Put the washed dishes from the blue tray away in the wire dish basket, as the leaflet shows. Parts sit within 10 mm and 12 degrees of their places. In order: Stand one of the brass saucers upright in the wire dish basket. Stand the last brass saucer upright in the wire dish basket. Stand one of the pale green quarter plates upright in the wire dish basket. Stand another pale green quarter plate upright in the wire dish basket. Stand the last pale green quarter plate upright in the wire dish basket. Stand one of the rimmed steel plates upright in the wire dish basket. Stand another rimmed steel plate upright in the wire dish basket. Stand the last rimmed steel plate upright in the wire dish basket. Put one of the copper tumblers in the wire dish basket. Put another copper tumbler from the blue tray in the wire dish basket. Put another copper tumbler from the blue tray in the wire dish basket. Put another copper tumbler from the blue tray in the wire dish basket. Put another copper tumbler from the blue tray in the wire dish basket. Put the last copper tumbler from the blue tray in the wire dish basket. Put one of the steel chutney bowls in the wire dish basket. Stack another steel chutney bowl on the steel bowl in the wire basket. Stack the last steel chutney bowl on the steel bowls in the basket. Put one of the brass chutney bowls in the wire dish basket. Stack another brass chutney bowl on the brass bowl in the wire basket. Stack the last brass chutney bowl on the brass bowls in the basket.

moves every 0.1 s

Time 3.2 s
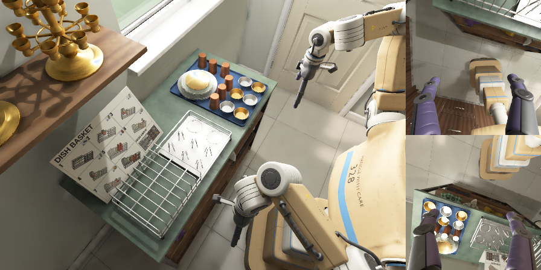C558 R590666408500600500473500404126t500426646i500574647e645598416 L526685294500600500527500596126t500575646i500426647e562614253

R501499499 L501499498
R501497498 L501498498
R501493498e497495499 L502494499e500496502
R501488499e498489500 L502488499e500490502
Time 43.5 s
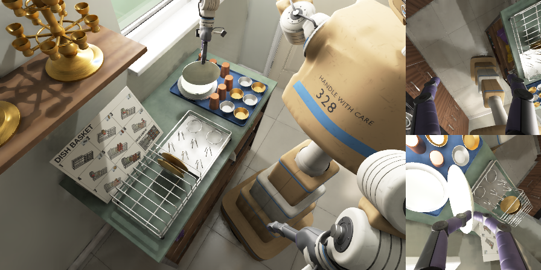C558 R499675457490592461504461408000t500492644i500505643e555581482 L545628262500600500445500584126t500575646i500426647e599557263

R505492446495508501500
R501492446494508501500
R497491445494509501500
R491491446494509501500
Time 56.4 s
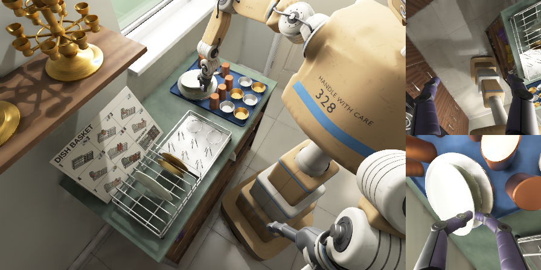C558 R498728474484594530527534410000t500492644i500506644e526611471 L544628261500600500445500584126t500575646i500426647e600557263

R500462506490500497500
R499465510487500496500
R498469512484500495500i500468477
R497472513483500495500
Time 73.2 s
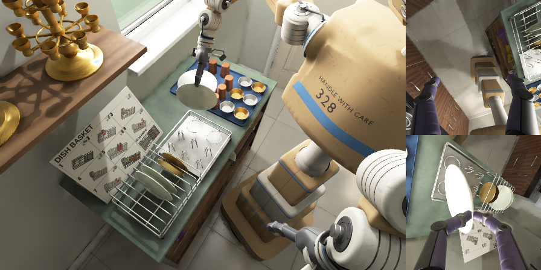C558 R492670418479585451484447417000t500491643i500505643e550596484 L544628261500600500445500584126t500575646i500426647e599557263

R485490449495510501500
R485491449495510501500
R484491450495510501500
R484491449495510501500
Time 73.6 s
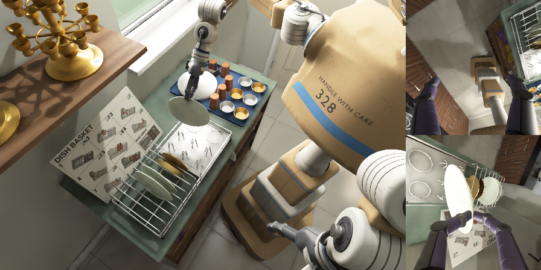C558 R484667396471581449472442424000t500491643i500505643e534600477 L545628261500600500445500584126t500575646i500426647e599557263

R484491450495509501500
R483492451496509501500
R481493451497508501500
R478494452497506502500e464506457
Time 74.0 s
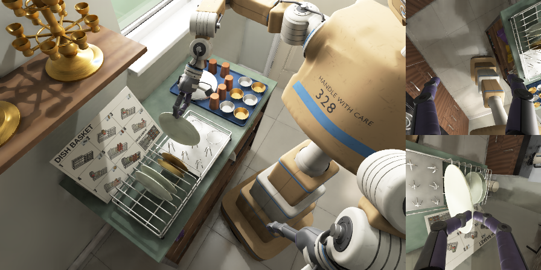C558 R475664374464578448463437431000t500491643i500505643e516604462 L544628261500600500445500584126t500575646i500426647e600557263

R477496455498505501500i500471481e469504456
R476497456498504501500e473502456
R476500458499503501500e477504457
R480508468499503501500
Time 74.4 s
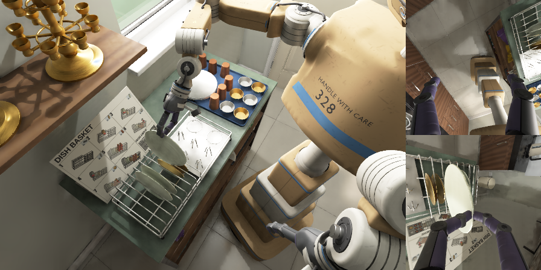C558 R464664354460576449459435435000t500491643i500505643e504605444 L544628261500600500445500584126t500575646i500426647e600557263

R487517477
R494518489
R499514498
R501508502
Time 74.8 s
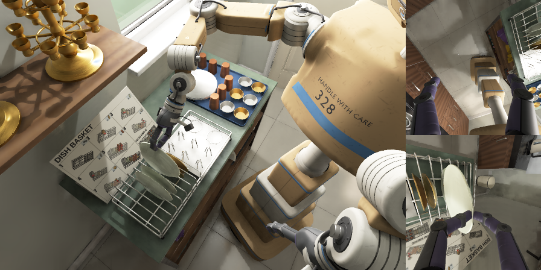C558 R460671348459576449458435437000t500491643i500505643e502609437 L544628261500600500445500584126t500575646i500426647e600557263

hold
hold
hold
R504505503
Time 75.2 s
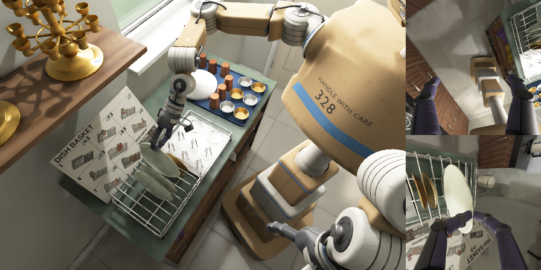C558 R460672348459576449459435437000t500491643i500505643e502610437 L544628261500600500445500584126t500575646i500426647e600557263

R506512507
R505518506
R503523502
R502529500
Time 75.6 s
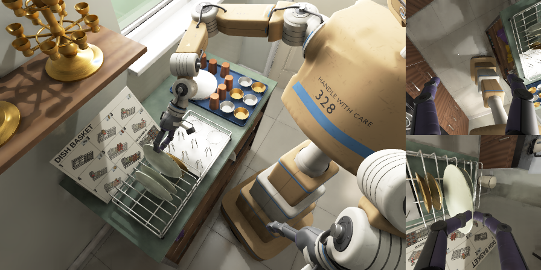C558 R461680350459576449459435436000t500491643i500505643e503613439 L545628262500600500445500584126t500575646i500426647e600557263

R501531498
R500530497e500513490
R499527496
R499524495
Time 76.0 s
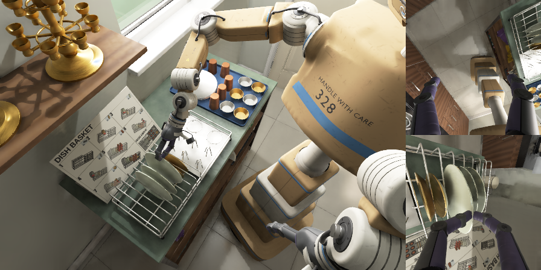C558 R460694349459576449459435436000t500491643i500505643e503619435 L544628261500600500445500584126t500575646i500426647e600557263

R499521495t500525484
R500515496
R501508497t500519489i500478487
R501502499t500507497i500492496
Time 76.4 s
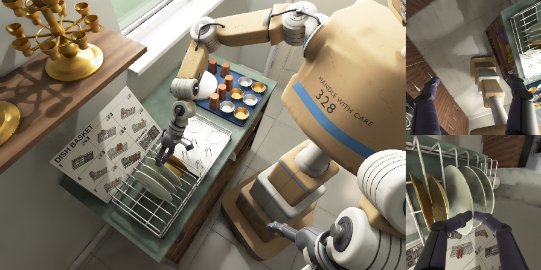C558 R459701347459575449459434437000t500492643i500506643e503624432 L545628261500600500445500584126t500575646i500426647e600557263

R501502500t500498500i500501500
Rt500496501i500502500
hold
hold
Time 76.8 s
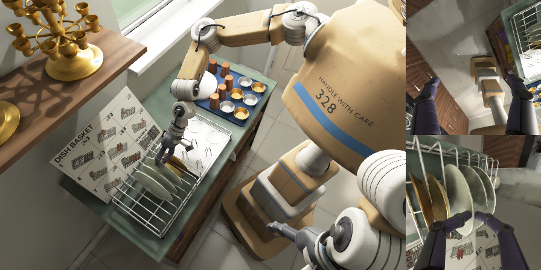C558 R459702347459576449459435437003t500489644i500508643e504624432 L544628261500600500445500584126t500575646i500426647e599557263

hold
Rt500501500
hold
hold
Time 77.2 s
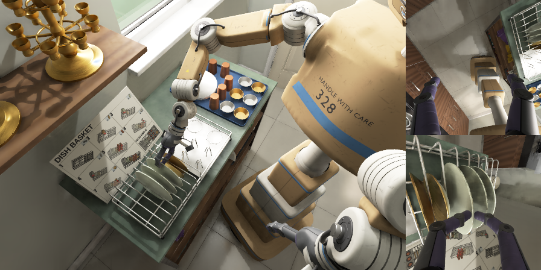C558 R459702347459576449459435437003t500489644i500508643e504624432 L544628261500600500445500584126t500575646i500426647e600557263

hold
hold
R503488502
R506476505t500499500i500501500
R508466508501500500500
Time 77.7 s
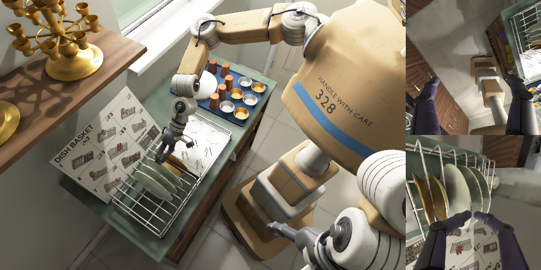C558 R460696349459576449459435437004t500489644i500509643e504622434 L544628261500600500445500584126t500575646i500426647e600557263

R511464512502499500500t500497500i500504501
R516476520507496499500t500496501i500506502
R519492528512493498500t500495502i500507503
R521505532515491497500e500488506
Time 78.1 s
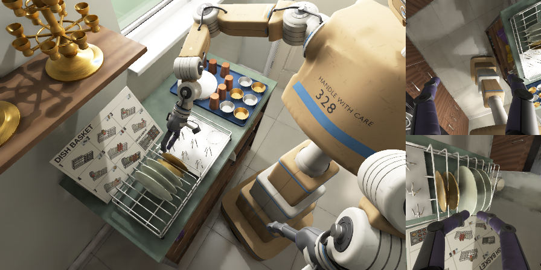C558 R467689359463582456463443427014t500484645i500515646e504615441 L545628261500600500445500584126t500575646i500426647e600557263

R522512532516490497500i500503501e499490502
R522514535517490497500t500499500i500502500
R521515537517490497500t500499500
R520514541516491497500i500501500
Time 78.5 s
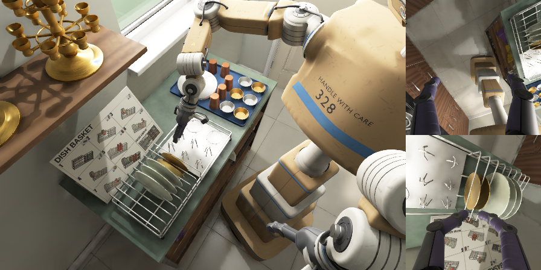C558 R475696374472592471473464411018t500482646i500517646e505612444 L544628261500600500445500584126t500575646i500426647e600557263

R520515545516491497500
R518514548515491497500
R515512549514492497500
R514512551514492497500
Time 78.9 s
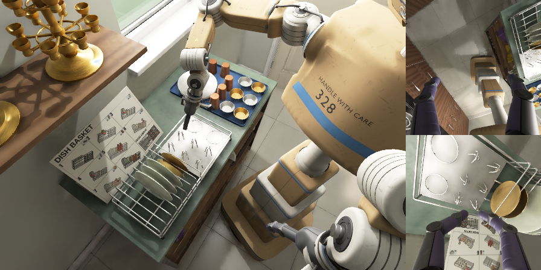C558 R482702396478597488484485402019t500482646i500517646e508611451 L544628262500600500445500584126t500575646i500426647e600557263

R513511549513492498500
R514511550513492498500
R514511550513493498500
R513511550513493498500
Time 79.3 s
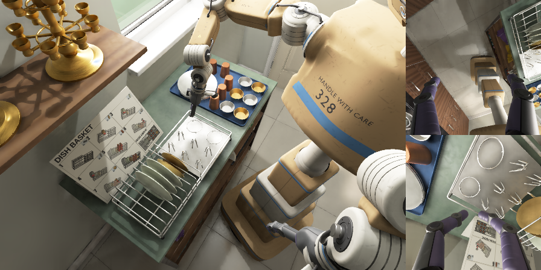C558 R488708418482598505495504400019t500482646i500517646e513610458 L545628261500600500445500584126t500575646i500426647e600557263

R513511551513493498500
R512511550513493498500
R513511551513492498500
R513511550513492499500
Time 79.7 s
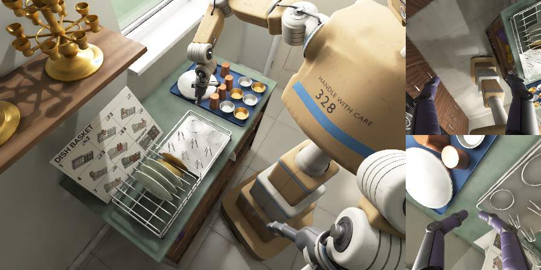C558 R493713441484596521507522403019t500482646i500517646e518610464 L544628261500600500445500584126t500575646i500426647e600557263

R513512550513493499500
R513515547512493498500
R512519542511493498500
R509522533509495499500
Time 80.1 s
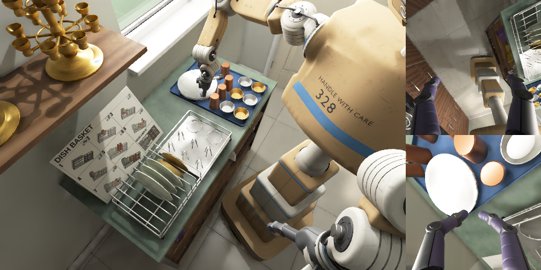C558 R497721461483592536518538409019t500482646i500517646e521611467 L545628262500600500445500584126t500575646i500426647e600557263

R507524524507496500500e493511491
R505519515505497500500
R503512508503498500500
R503506503
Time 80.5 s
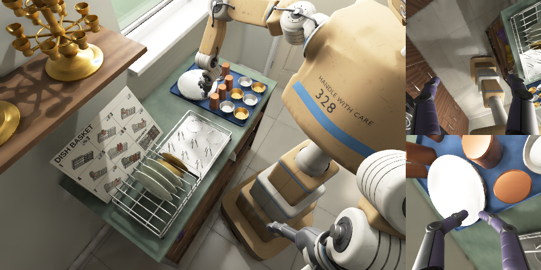C558 R499729467483590541522544413019t500482646i500517646e519616463 L544628261500600500445500584126t500575646i500426647e600557263

hold
hold
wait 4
R501498499
R500498499
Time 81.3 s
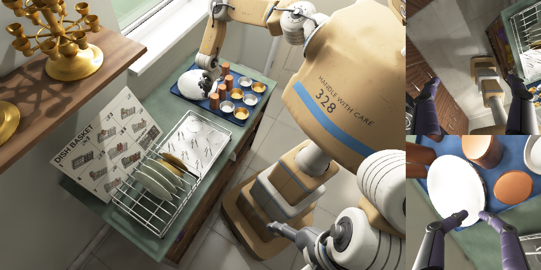C558 R499729467483590541522544413019t500482646i500517646e519616463 L544628261500600500445500584126t500575646i500426647e600557263

hold
hold
hold
R502511500
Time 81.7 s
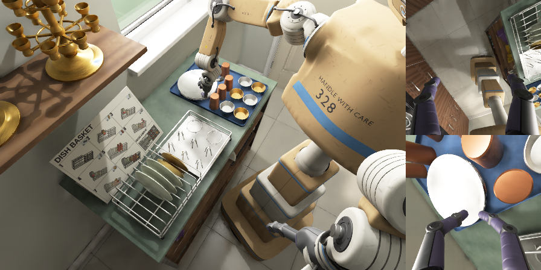C558 R498730467482590541521544413019t500482646i500517646e519616463 L545628261500600500445500584126t500575646i500426647e600557263

R502524500
R502526500
R502520499
R502515499
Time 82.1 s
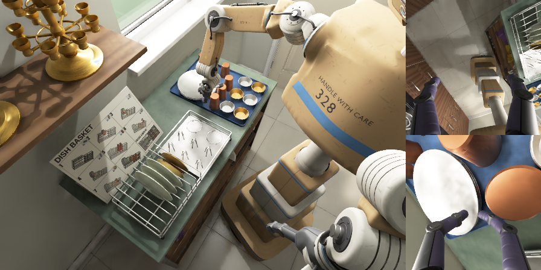C558 R498741467483590541522544413019t500482646i500517646e517624457 L544628261500600500445500584126t500575646i500426647e600557263

R502510499t500504500i500496500
R502507499
R501505499t500504500
R501502500t500504500i500496500
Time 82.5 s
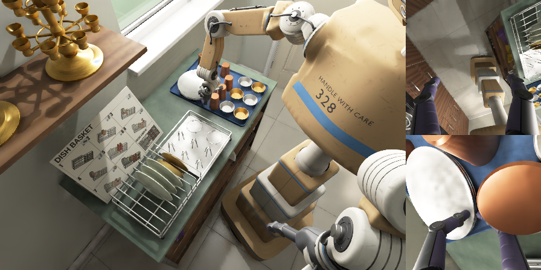C558 R499745467483590541521544413011t500486646i500514646e516627455 L545628261500600500445500584126t500575646i500426647e600557263

Rt500504500i500496500
Rt500499500i500496500
Rt500503498i500495498
Rt500511495i500485493
Rt500507497i500492496
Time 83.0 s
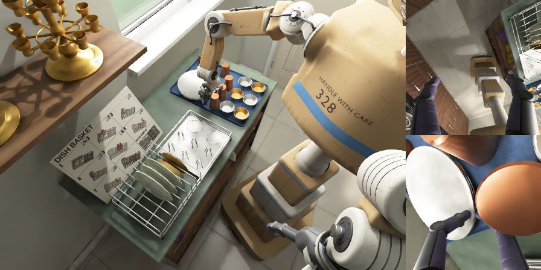C558 R499745467483590541522544413004t500489645i500510645e516627455 L545628261500600500445500584126t500575646i500426647e600557263

Rt500503499i500495498
hold
R502499499i500496499
R502498497
R502498495t500503499
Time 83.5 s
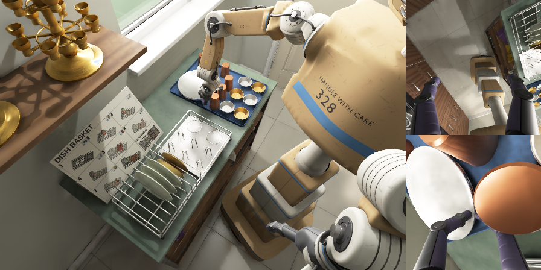C558 R499744466483590541522544413003t500489645i500509645e516627455 L544628262500600500445500584126t500575646i500426647e599557263

R502498494t500504499
R502498494
R502498496t500506498
R502496499t500503499i500498499
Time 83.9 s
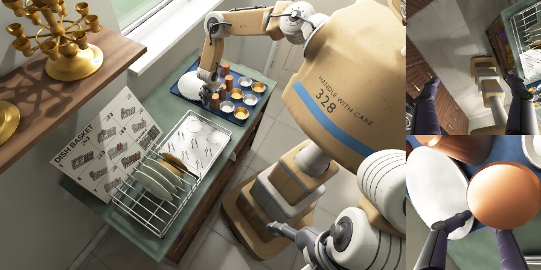C558 R499744464482590541522544413002t500489645i500508645e516628454 L544628261500600500445500584126t500575646i500426647e600557263

R501493503t500499500i500500499
R501493505t500497500i500502500
R500497505t500494500i500503500
R500501504t500510496i500487495
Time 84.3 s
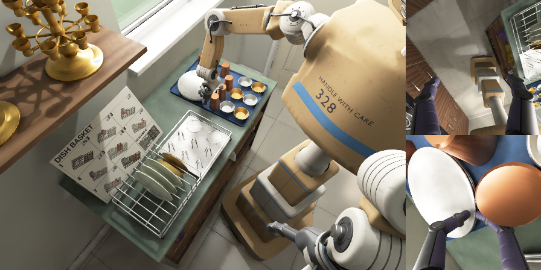C558 R499743466483590541522544413009t500486645i500511645e516626456 L545628261500600500445500584126t500575646i500426647e600557263

R501504501t500507498i500492498
R502504500t500506499i500494499
Ri500498500
R501502500
hold
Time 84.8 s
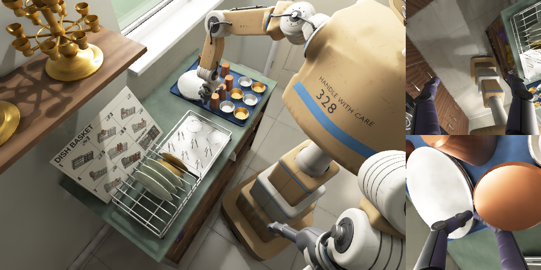C558 R499744466482589541521544413000t500491644i500507644e516627455 L545628261500600500445500584126t500575646i500426647e599557263

hold
R501495500
R501487501
R501482501
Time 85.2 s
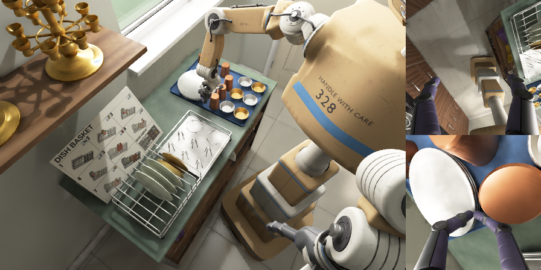C558 R499741466483590541522544413000t500493644i500507645e516625456 L544628262500600500445500584126t500575646i500426647e599557263

R502479500499499500500t500502500i500496499
R501477500498500500500
R502503499501501500500t500503499i500494498
Rt500505498i500492497
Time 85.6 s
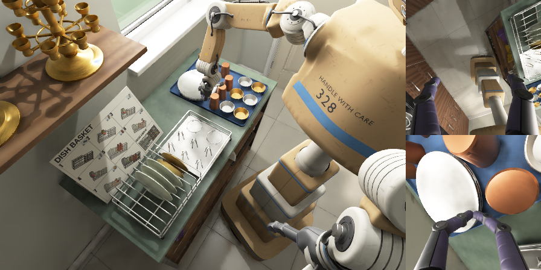C558 R499739466483590541522544413000t500493645i500506645e517622459 L545628261500600500445500584126t500575646i500426647e600557263

R501505499t500506497i500491496
Rt500507498i500490496
Rt500508497i500489495
Rt500507497i500490495
